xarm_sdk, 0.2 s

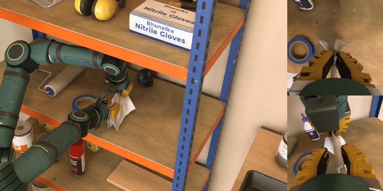R 273 536 1079, 0 96 -29, 100 -2 -7, 28. L 274 618 1090, -8 39 -92, 100 -2 -9, 2. Camera 859 -380 2006, -35 70 -63, 88 47 4
right.set_servo_cartesian([273.4, 536.0, 1079.3, -166.2, -72.6, 75.7])
right.set_gripper_position(276)
left.set_servo_cartesian([273.9, 618.0, 1089.7, -174.2, -22.6, 86.7])
left.set_gripper_position(17)

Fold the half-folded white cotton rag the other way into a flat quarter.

right.set_servo_cartesian([276.4, 535.5, 1079.3, -166.2, -72.6, 75.7])
right.set_gripper_position(2)
left.set_servo_cartesian([274.0, 617.8, 1089.9, -174.2, -22.6, 86.7])
left.set_gripper_position(18)
